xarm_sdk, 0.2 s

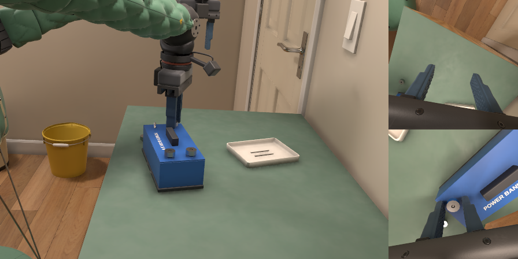R 651 -258 84, 0 0 -100, -32 -95 0, 29. L 717 19 202, -1 0 -100, 98 20 -1, 60. Camera 598 -1126 416, 11 92 -38, 99 -9 7
right.set_servo_cartesian([650.8, -257.9, 83.9, 179.9, 0.0, -18.9])
right.set_gripper_position(222)
left.set_servo_cartesian([716.5, 18.9, 202.5, -179.7, -0.2, 101.4])
left.set_gripper_position(465)

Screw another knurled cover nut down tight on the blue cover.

right.set_servo_cartesian([651.4, -257.9, 83.9, 180.0, 0.1, 6.1])
left.set_servo_cartesian([716.5, 19.2, 202.6, -179.7, -0.1, 101.4])
